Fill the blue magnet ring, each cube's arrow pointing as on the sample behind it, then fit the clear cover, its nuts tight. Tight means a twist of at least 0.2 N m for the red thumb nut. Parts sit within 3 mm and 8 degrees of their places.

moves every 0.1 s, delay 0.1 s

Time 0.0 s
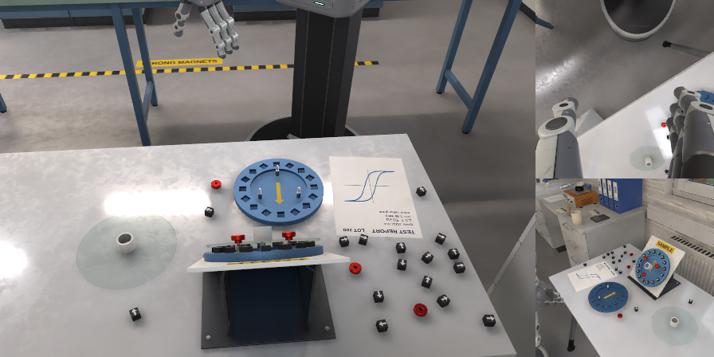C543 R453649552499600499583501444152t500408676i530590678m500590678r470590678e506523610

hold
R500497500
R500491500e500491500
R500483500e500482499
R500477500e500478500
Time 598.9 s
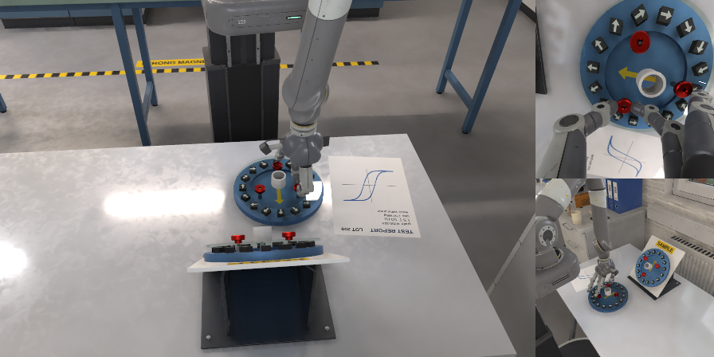C543 R519702457502600500487501599020t500477675i530611668m500520677r470614665e528536457

R500499499500542500500i500498501m500478491r500492505e485498493
R500499499500542500500t500514495m500479492r500492505
R499499499500541500500t500513495m500480492r500492505
R499499500500541500500m500481493r500492504
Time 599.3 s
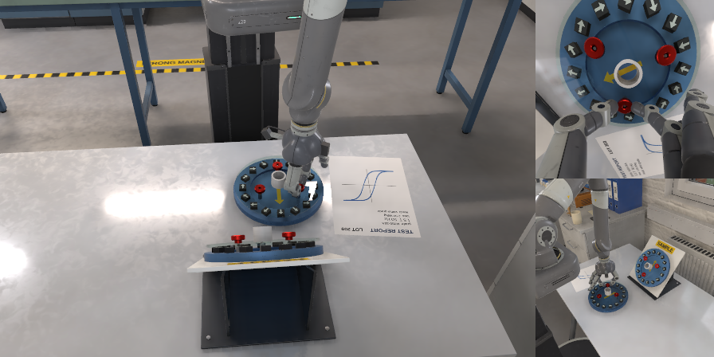C543 R518702458501600498550501587020t500477675i530606672m500520677r470604672e524536455

R499499500500542500500t500512496m500482493
R499499500500542500500r500496502
R500499500500532500500t500511496r500497501
R500499500500514500500m500483494
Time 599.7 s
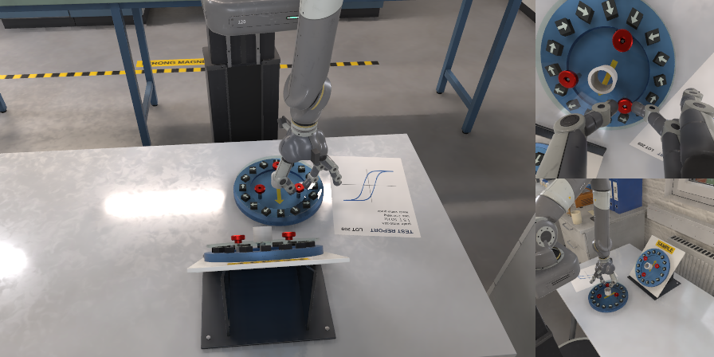C543 R518702458499600498592501539020t500477675i530603673m500521677r470596676e520535453

hold
hold
Rm500484494
Rt500510496
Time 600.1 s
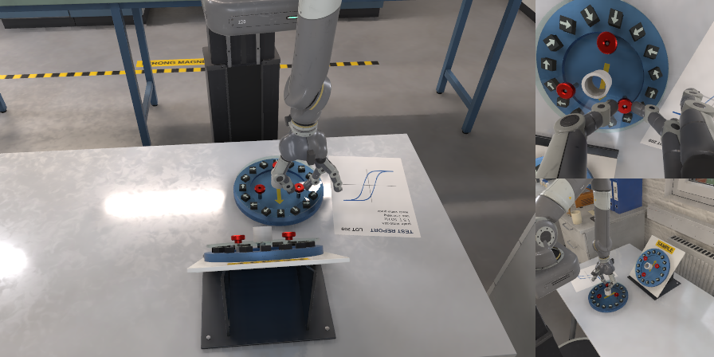C543 R518702458499600498596501527021t500477675i530603673m500521677r470594676e519535453

R499498500
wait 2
Rt500508498i500504498m500488496
Rt500503499i500501499m500496499
Rt500499500i500499500m500501500
Rt500498500i500499501m500502500
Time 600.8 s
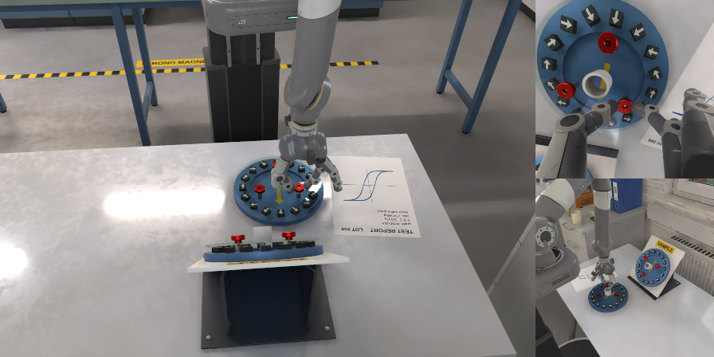C543 R518702458499600498596501527022t500477676i530605672m500522678r470594676e519535453

Rt500496500m500502500
Rt500496500m500502500
Ri500502499r500504498
Ri500505497r500507497
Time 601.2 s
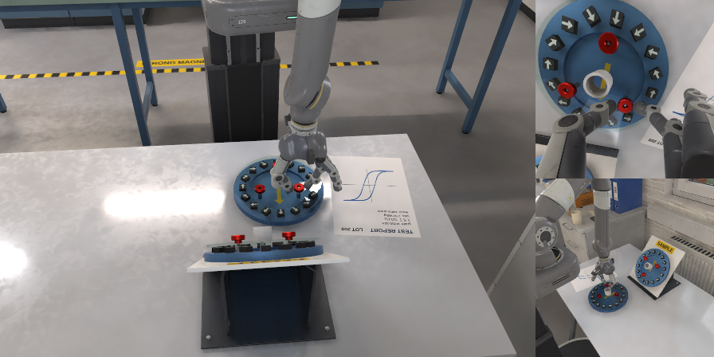C543 R518701458499600498596501527028t500474676i530604673m500525678r470594676e519535453

Rt500498500i500511492m500502500r500516492
Ri500508494r500517490
R500500500500497500500i500513490r500516490
R500500500500482500500r500515489
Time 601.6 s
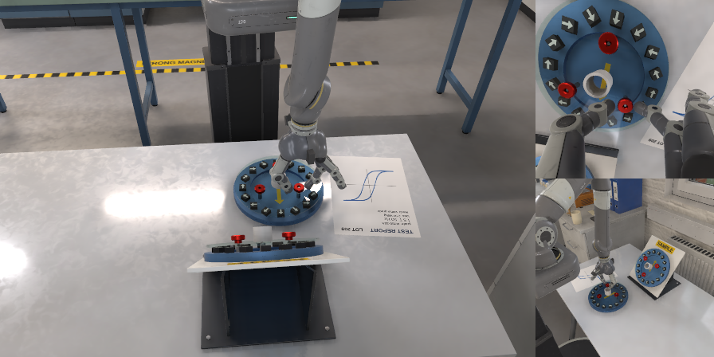C543 R518701458499600498596501527032t500471676i530610669m500526678r470608670e519535453

R500500500500467500500i500510492r500511491
R501500501500460500500r500507494
R500500501500458500500i500505496r500504497
R500500500500458500500i500508493e505500502
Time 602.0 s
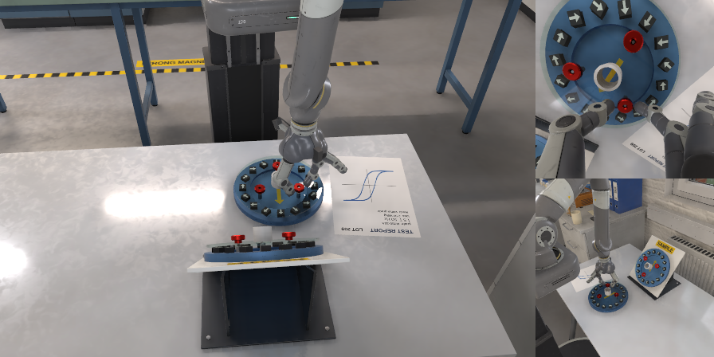C543 R518701458500600498576501565033t500471676i530618663m500527678r470622659e522535454

R500500500500458500500e506501503
R500500500500459500500i500504496
R500500500500459500500
R500500500500459500500
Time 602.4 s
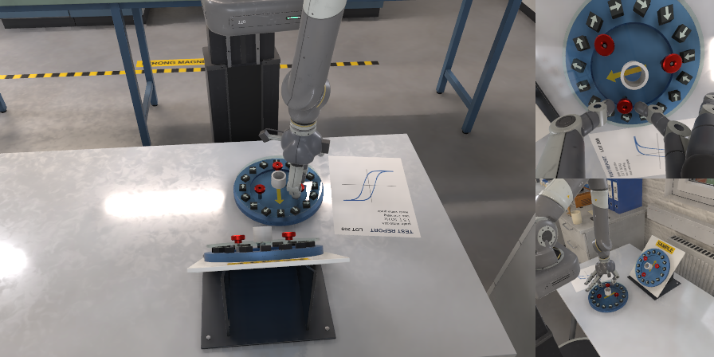C543 R518702458501600499521501598033t500471676i530625657m500527678r470625657e525535456

R499500500500462500500
R500500500500477500500
R500500500500493500500
hold
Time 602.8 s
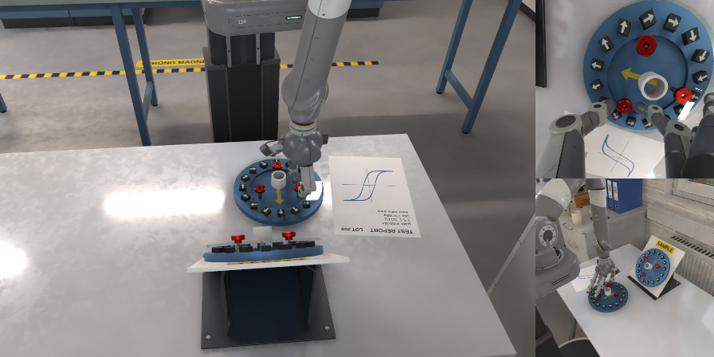C543 R518702457502600500469501595033t500471676i530624657m500527678r470625657e529536458

hold
hold
hold
R500501500
hold
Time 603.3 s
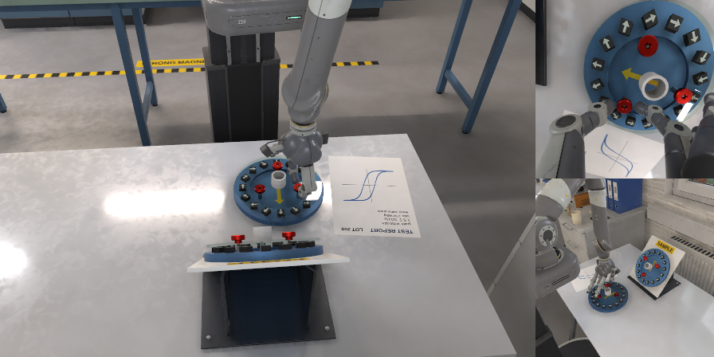C543 R518702457502600500469501595033t500471676i530624657m500527678r470625657e529536458

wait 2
Rt500505500m500495500
hold
Rm500495500
Rt500505500m500495500
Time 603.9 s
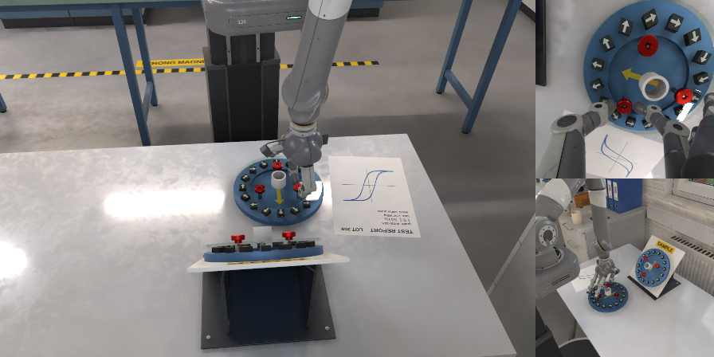C543 R518702457502600500469501595027t500473676i530624657m500524678r470625657e529536458

Rt500504499i500499501m500492498r500499501
Rt500513495i500495505m500479491r500496503
Rt500521491i500493506m500468484r500492506
Rt500518492i500493506m500472487r500493506
R500499500500509500500t500518493i500492506m500473488r500492506
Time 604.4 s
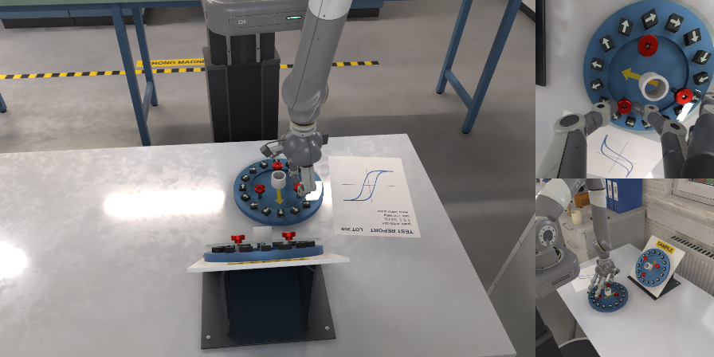C543 R518702457502600500469501595020t500477675i530621660m500520677r470620661e530536458

R500499501500526500500i500492506r500492506
R500499501500538500500i500492506r500492506
R500499501500542500500i500492505m500474489r500492505
R500499501500542500500t500517494i500492505r500492505
